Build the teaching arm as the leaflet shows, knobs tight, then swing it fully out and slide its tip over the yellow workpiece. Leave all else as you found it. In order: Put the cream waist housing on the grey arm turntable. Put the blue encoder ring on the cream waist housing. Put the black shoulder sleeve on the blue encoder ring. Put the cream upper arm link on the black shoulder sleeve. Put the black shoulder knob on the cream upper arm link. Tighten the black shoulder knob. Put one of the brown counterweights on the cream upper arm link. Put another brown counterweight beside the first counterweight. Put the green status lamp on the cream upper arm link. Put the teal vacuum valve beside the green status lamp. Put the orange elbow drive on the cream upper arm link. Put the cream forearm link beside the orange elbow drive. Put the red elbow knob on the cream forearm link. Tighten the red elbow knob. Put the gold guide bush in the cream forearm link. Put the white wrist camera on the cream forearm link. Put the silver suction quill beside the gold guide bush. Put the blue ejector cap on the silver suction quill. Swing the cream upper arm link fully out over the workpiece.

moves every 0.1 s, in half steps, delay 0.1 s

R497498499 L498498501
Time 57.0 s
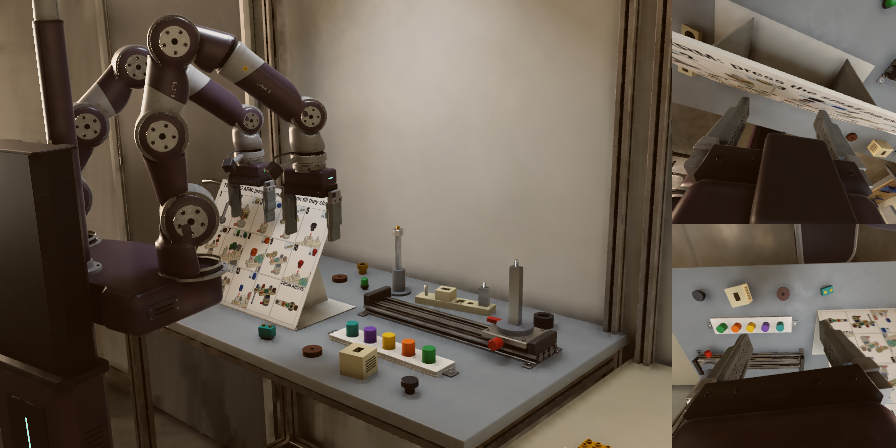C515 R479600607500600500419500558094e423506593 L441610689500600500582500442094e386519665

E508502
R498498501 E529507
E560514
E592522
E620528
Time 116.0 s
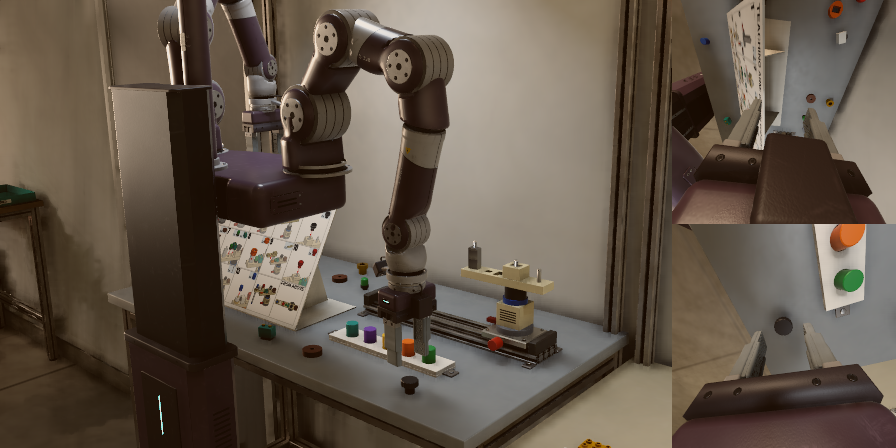C515 R521646560500600501578499562054e526518554 L448583717500600500576500565062e428468685

R496518501497498500500
R499504501
hold
hold
hold
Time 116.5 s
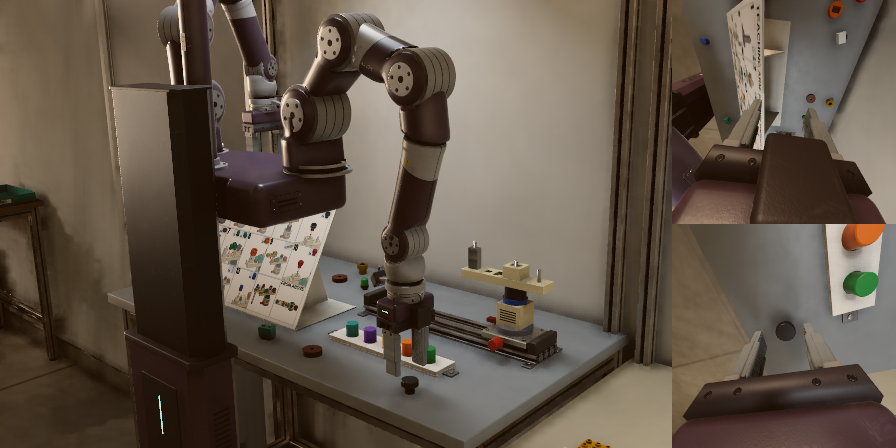C515 R520649560500600500577500564054e526523553 L448583717500600500576500565062e428468685

hold
R500500500
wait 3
R506516497500502500496
R510532496
R507534496
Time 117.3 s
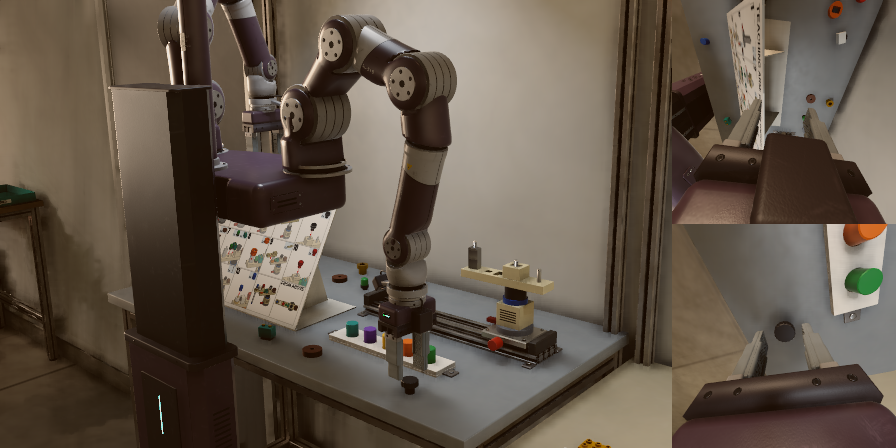C515 R521652559500600500578500563050e527525553 L448583718500600500576500565062e428468685

R501528499
R499516501
R497506500
hold
hold
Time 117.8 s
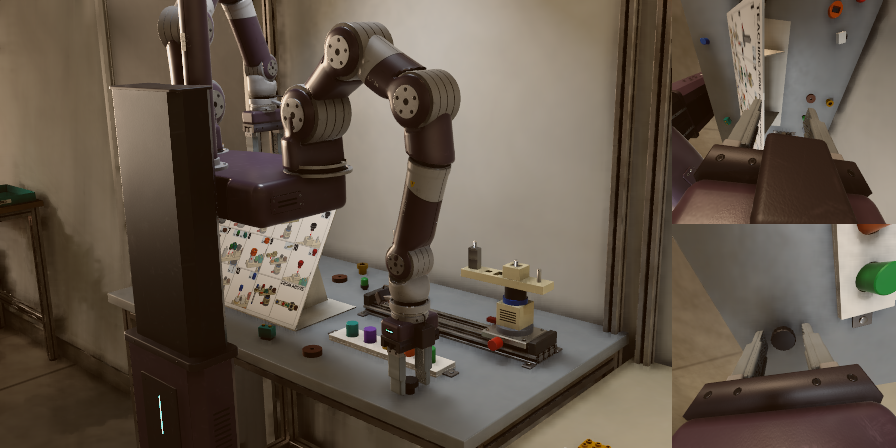C515 R522658559500600500578500563050e528531552 L448583717500600500576500565062e428468685

R499498501500500500460
R499498501500500500460
R499498501500500500462
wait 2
R500496500
R500492500
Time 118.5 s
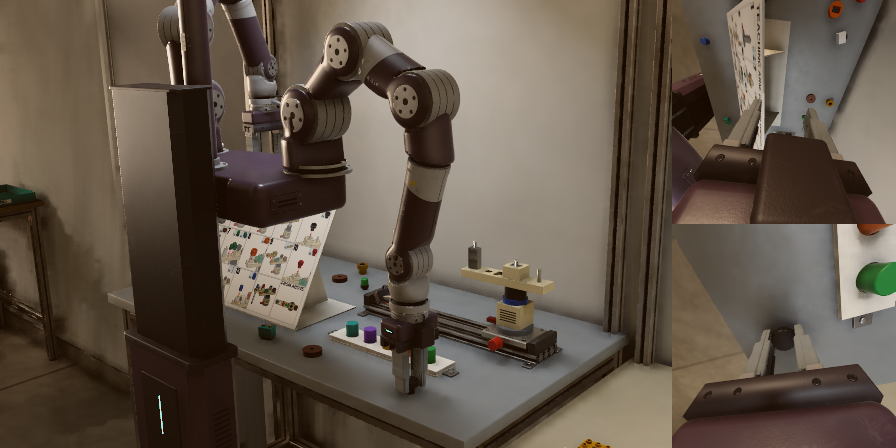C515 R522658559500600500578500563030e528531552 L448583717500600500576500565062e428468685

R499476501
R496462501
R497460500
R499468501
R501482501
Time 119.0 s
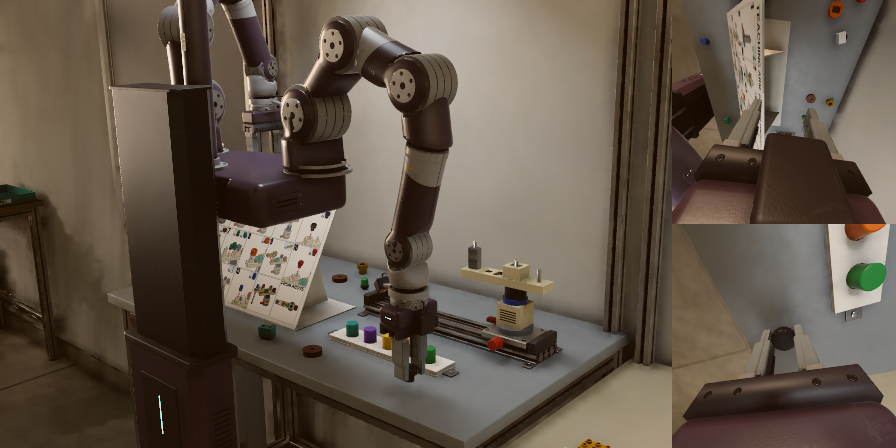C515 R522651559500600500578500563030e527524553 L448583717500600500576500565062e428468685

R500494500
hold
hold
R521480518500476500500
R542460534500450500500
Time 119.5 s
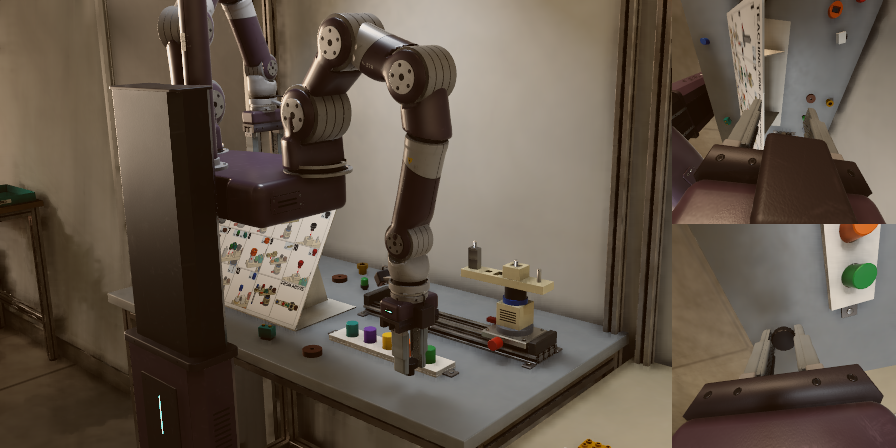C515 R522649558500600500578500563030e527522553 L448583717500600500576500565062e428468685

R552448544500428500500
R555442547501410499500
R555444544501400499500
R554448540501398499500
R551450537503398500500e525452545 Le500502500
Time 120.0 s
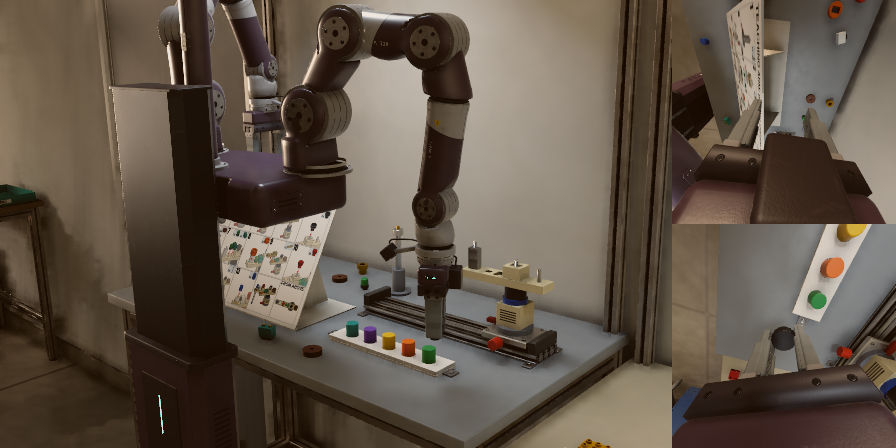C515 R536635569500600499517501599030e535508570 L448583718500600500576500565062e428468685

R547450535501398501500e530454538 Le499500499
R545454534500398500500e510460544
R547456535500398500500e486466548 Le503498503
R545454537500398500500e483470545
R544452538501398499500
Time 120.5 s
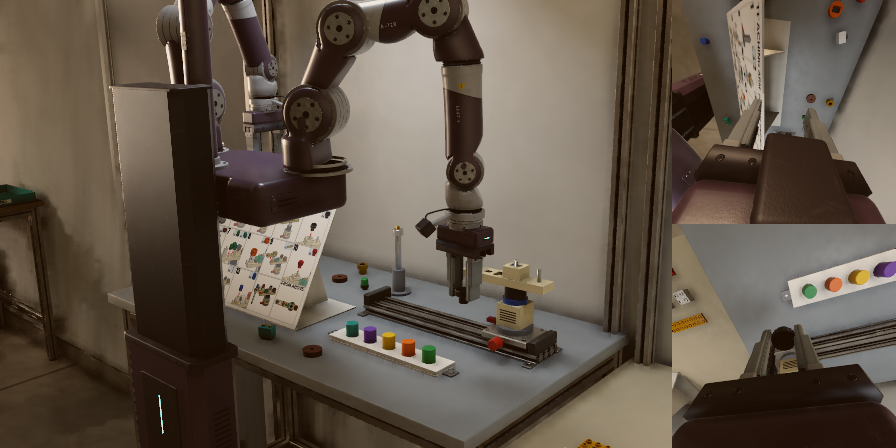C515 R550622579500600500428500569030e537496584 L448583717500600500576500565062e428468685

R549452538501398499500
R552452541503400500500
R558452541501400501500
R558454541500404500500
R558460541501418499500
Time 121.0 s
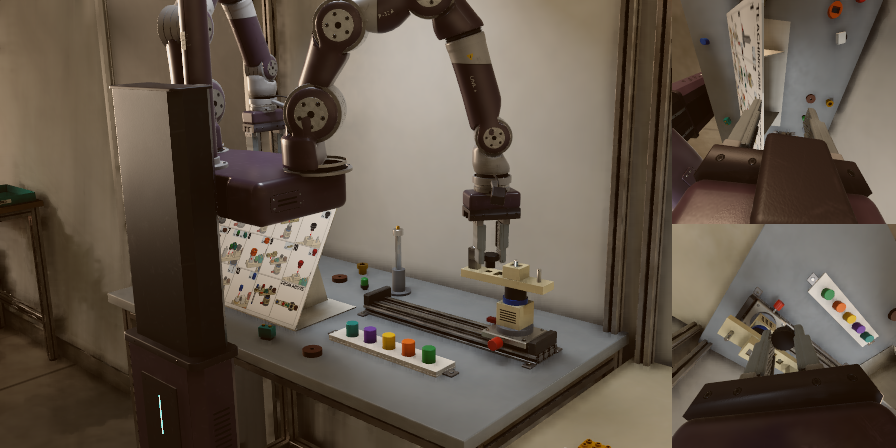C515 R564609590499600500402499478030e535489594 L448583718500600500576500565062e428468685

R554470540501432499500
R540496531501452499500
R524520521501470499500
R511526511501486499500
R503522506
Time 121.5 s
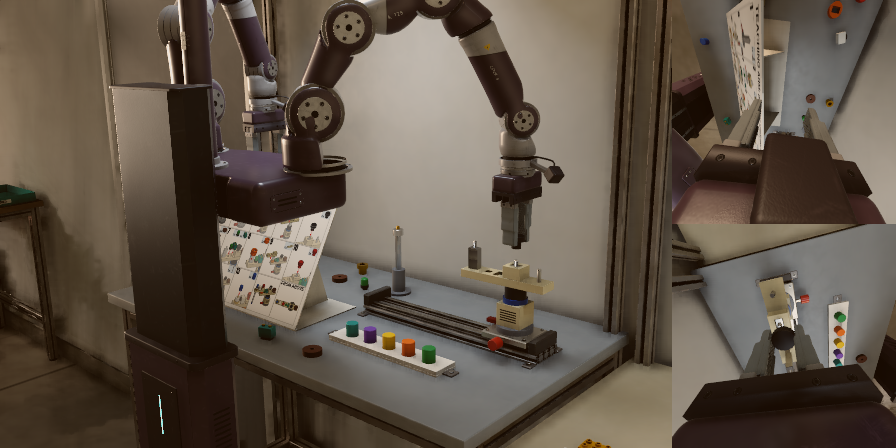C515 R577606600500600500430500429030e538490600 L448583718500600500576500565062e428468685

hold
R497502500
R496498499500500500500
hold
R497500500
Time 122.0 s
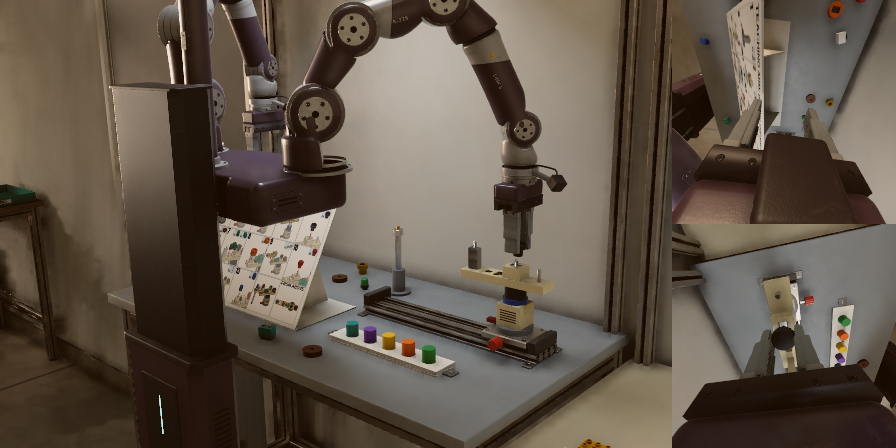C515 R577609601500600500431500428030e540492600 L448583718500600500576500565062e428468685

R497506503
R496514504
R496516504
R496514501
R497508500
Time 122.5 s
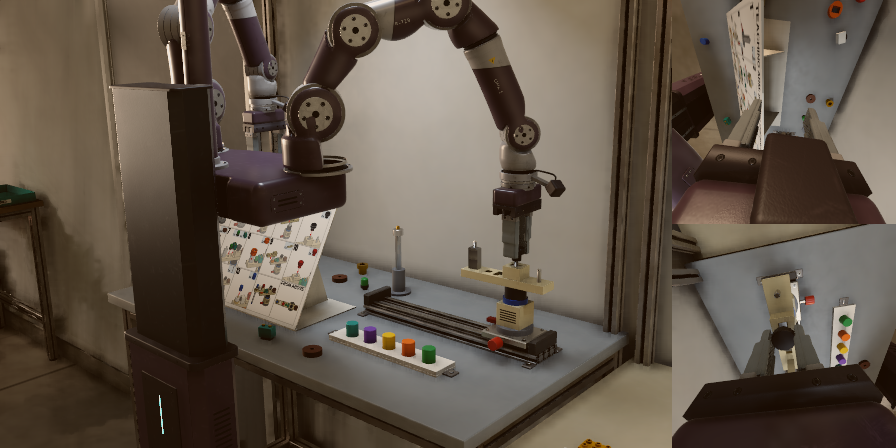C515 R577612601500600500431500428030e541494601 L448583718500600500576500565062e428468685

hold
hold
R497500500500548500500
R497500500500598500500
R499500499500614500500
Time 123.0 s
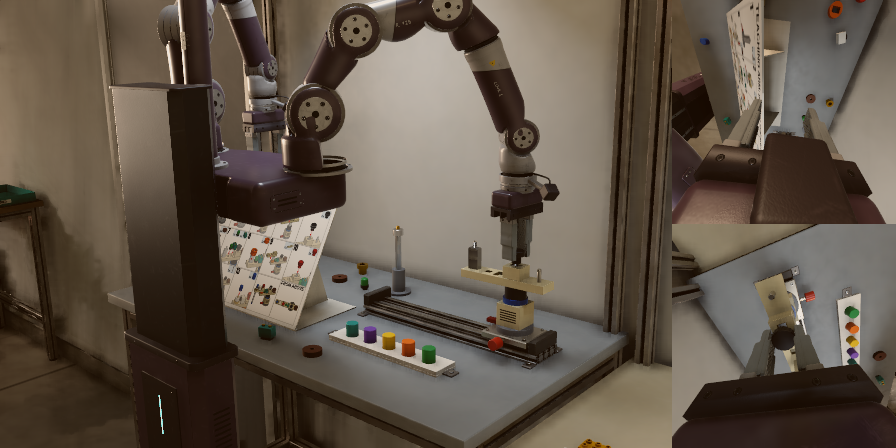C515 R577613602500600500415500447030e542495601 L448583718500600500576500565062e428468685

R499500499500614500500
R499500499500614500500
R497500500500614500500
R499500499500614500500
R497500497500614500500
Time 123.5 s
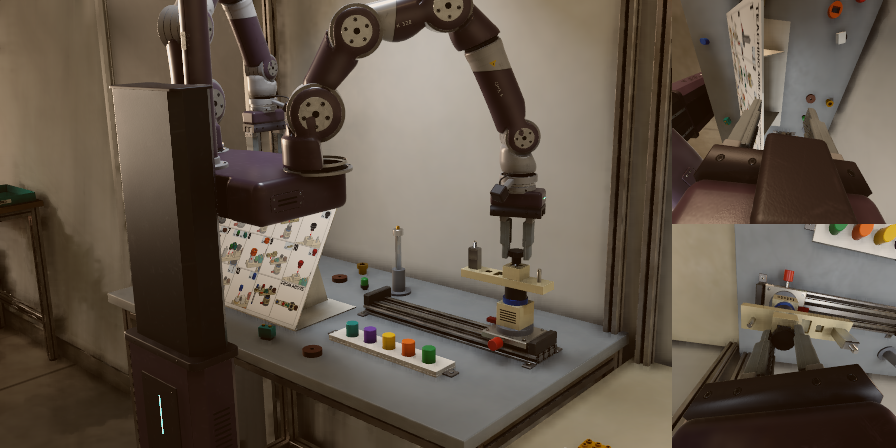C515 R577613601500600500414500551030e542495601 L448583718500600500576500565062e428468685

R497500497500616500500
R497500497500614500500
R496500499500614500500
R496500499500614500500
R497500497500614500500
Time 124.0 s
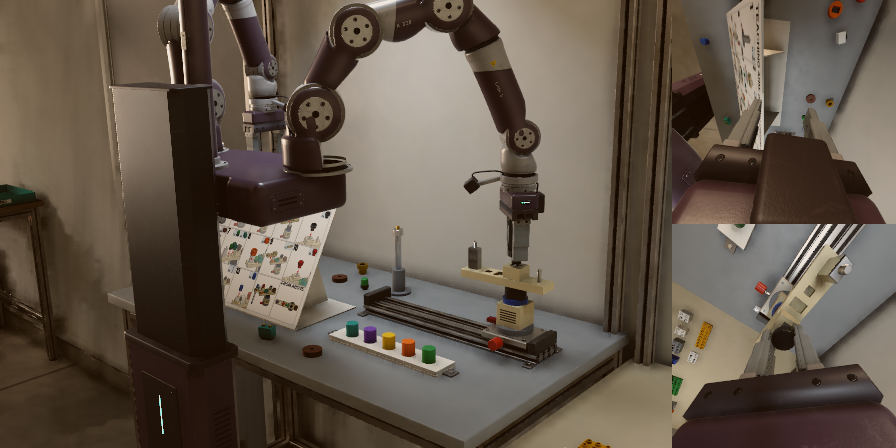C515 R577613601500600500507500600030e542495600 L448583718500600500576500565062e428468685

R497500497500614500500
R497500500500614500500
R497500500500614500500
R497500500500614500500
R499500501500614500500
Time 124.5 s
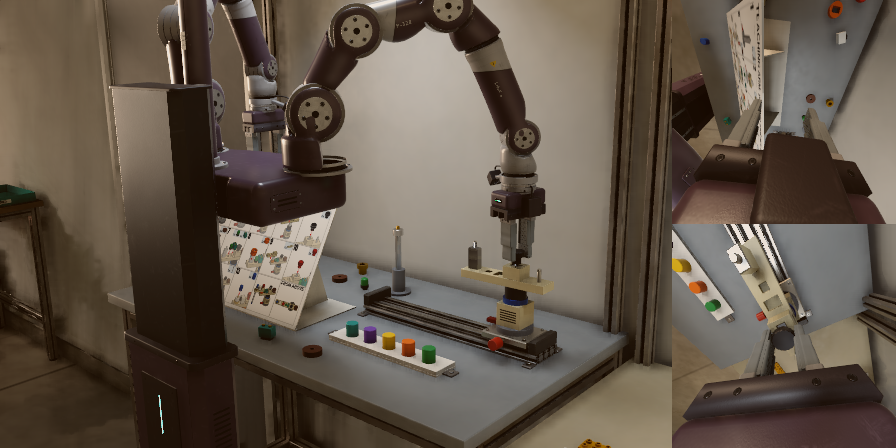C515 R577613601500600500592500540030e542495600 L448583718500600500576500565062e428468685

R499500501500614500500
R499498501500614500500
R499498501500612500500
R499498501500612500500
R499498501500614500500
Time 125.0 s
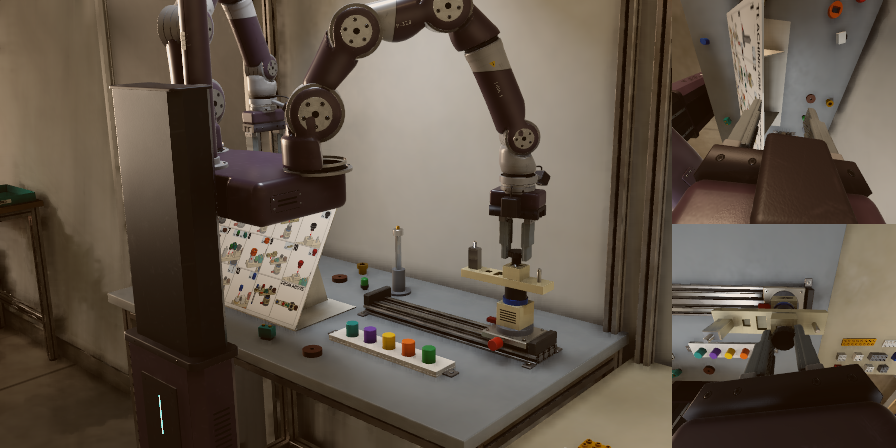C515 R577613601500600500578500437030e542495600 L448583718500600500576500565062e428468685

R499498501500606500500
R499498501500566500500
hold
hold
hold
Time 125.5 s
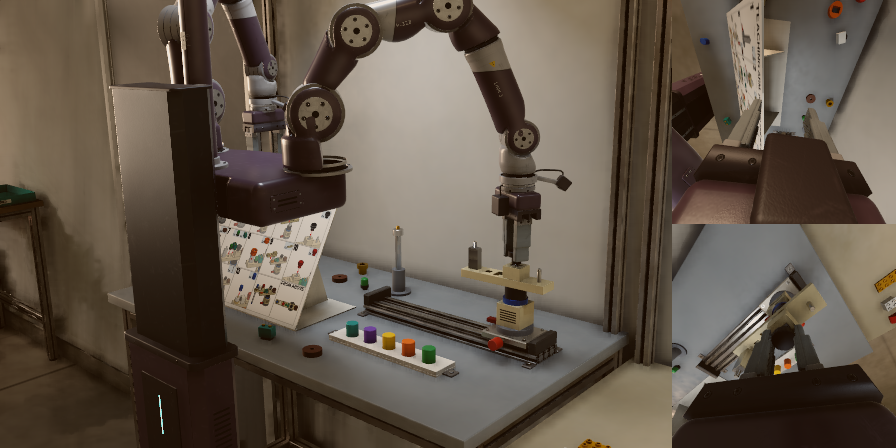C515 R577613601500600500526500403030e542495600 L448583718500600500576500565062e428468685

R500498500500500500515
R500498500500500500508
hold
hold
R496498499500474500500
R497498500500426500500
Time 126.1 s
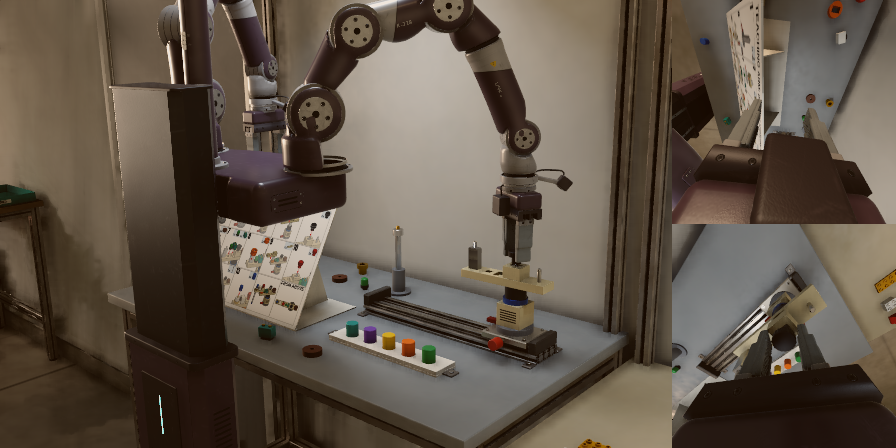C515 R577613601500600500526500403038e542495600 L448583718500600500576500565062e428468685

R497498500501396499500
R497500500501388499500
R497500500500386500500
R497498500500384500500
R497498500500386500500
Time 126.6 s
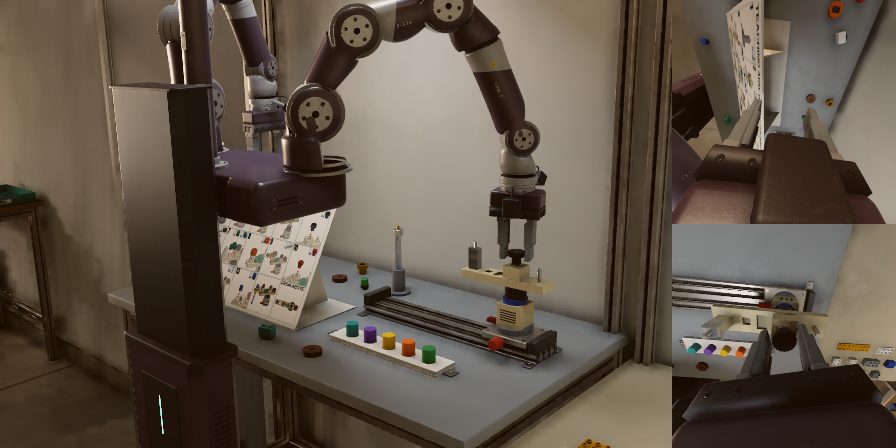C515 R577613601500600500593500462038e542495600 L448583718500600500576500565062e428468685

R497498500500386500500
R497498500500386500500
R499496499500386500500
R499496499500386500500
R497498500500386500500
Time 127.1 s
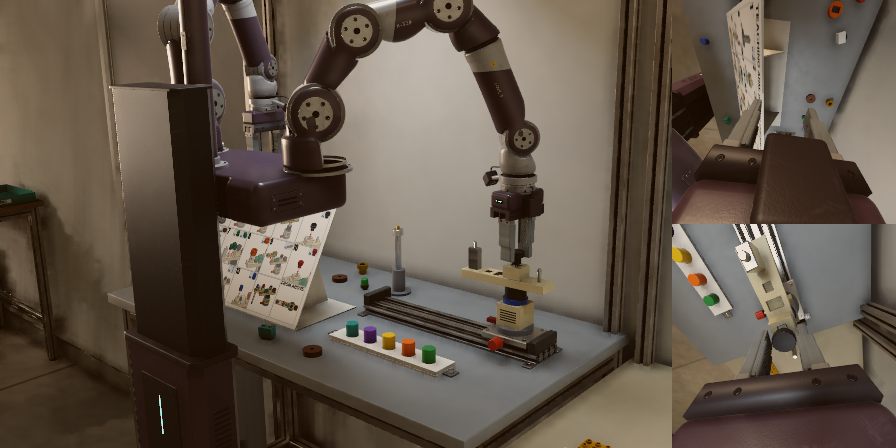C515 R577613601500600500575500566038e542495601 L448583718500600500576500565062e428468685

R497498500500386500500
R497498500500386500500
R499498499500386500500
R499498499500386500500
R497498500500386500500
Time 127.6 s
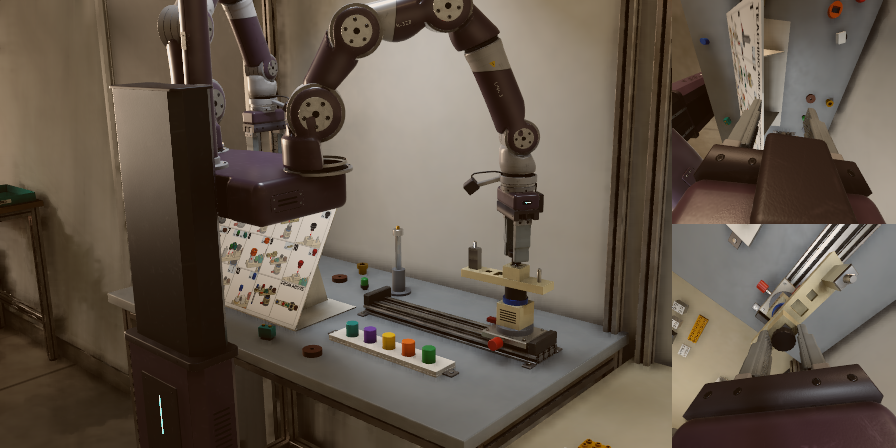C515 R577613601500600500475500597038e542495600 L448583718500600500576500565062e428468685

R497498500500386500500
R497498500500386500500
R497498500500386500500
R499498499500386500500
R499498499500386500500
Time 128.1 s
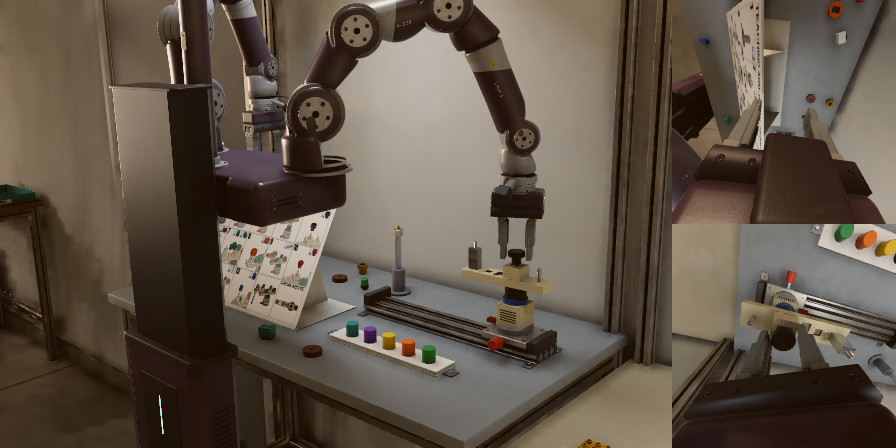C515 R577613601500600500402500522038e542495600 L448583718500600500576500565062e428468685

R497498500501386499500
R497498500501384499500
R497498497499412499462
R499498499499460499500
R497498500500490500500
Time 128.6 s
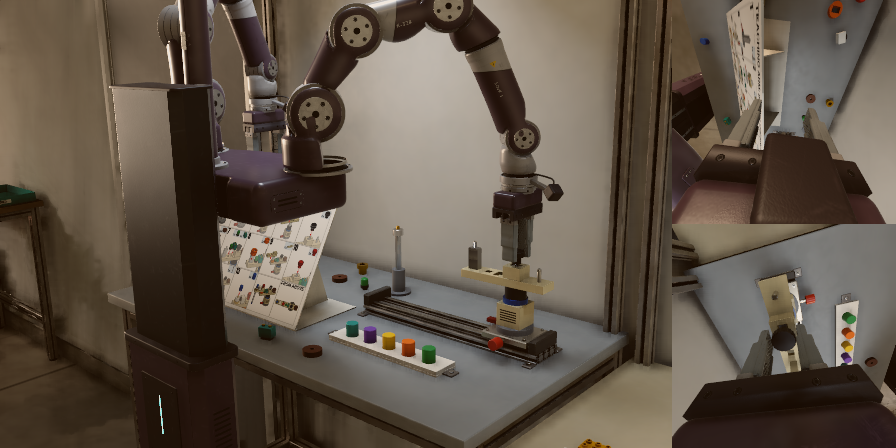C515 R577613601500600500431500428030e542495600 L448583718500600500576500565062e428468685

hold
R497498500500528500500
R497498500500574500500
R497498500500604500500
R497498500500614500500
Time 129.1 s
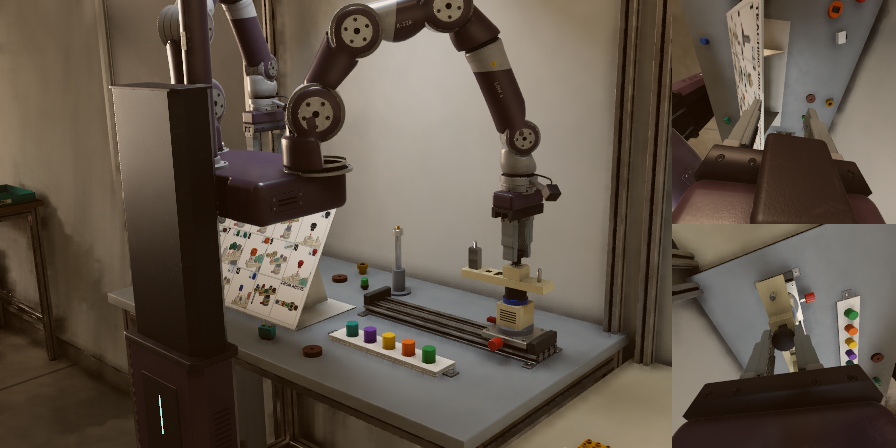C515 R577613601500600500417500445030e542495600 L448583718500600500576500565062e428468685

R497498500500614500500
R497498500500614500500
R497498500500614500500
R497498500500614500500
R497498500500614500500
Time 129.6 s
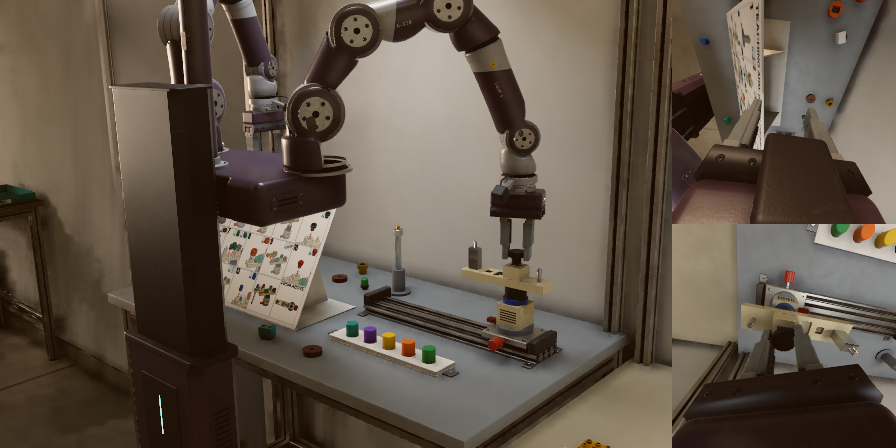C515 R577613601500600500413500549030e542495600 L448583718500600500576500565062e428468685

R497498500500614500500
R499498499500614500500
R499498499500614500500
R499498499500614500500
R497500500500616500500
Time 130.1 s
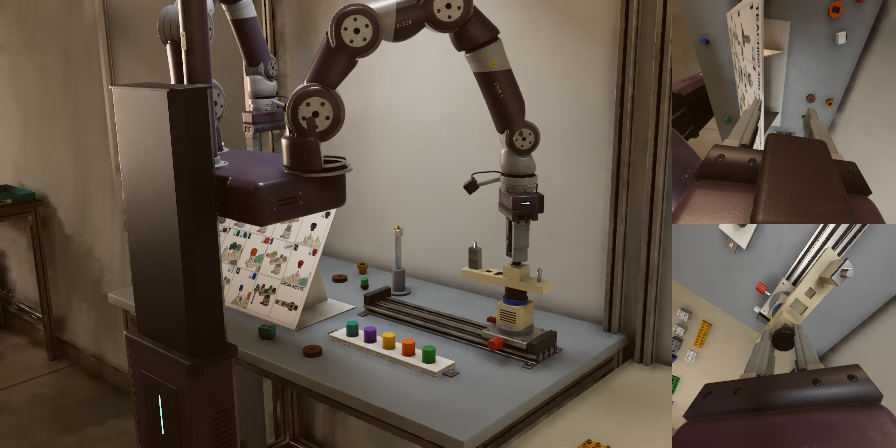C515 R577613601500600500504500600030e542495600 L448583718500600500576500565062e428468685

R497500500500616500500
R497500500500614500500
R497498500500614500500
R497498500500614500500
R497498500500614500500
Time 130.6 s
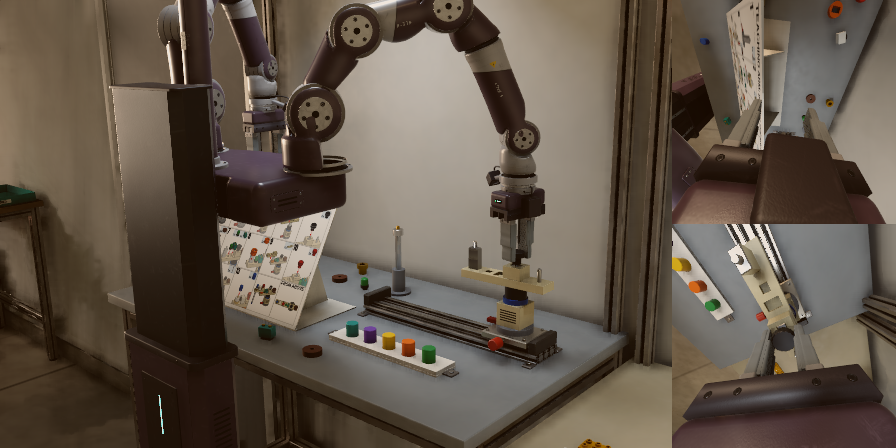C515 R577613601500600500591500541030e542495600 L448583718500600500576500565062e428468685

R497498500500614500500
R497498500500614500500
R497498500500614500500
R497498500500614500500
R496498501500614500500
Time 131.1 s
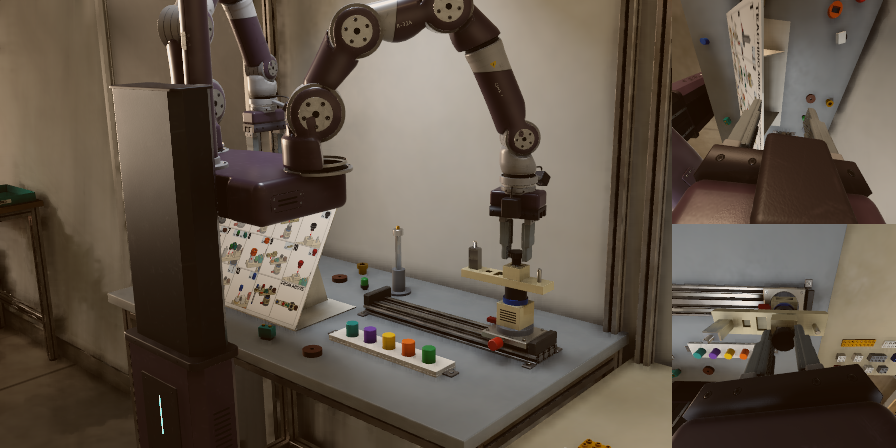C515 R577613601500600500578500437030e542495600 L448583718500600500576500565062e428468685

R496498501500588500500
R496498501500542500500
hold
hold
R496498501500500500515
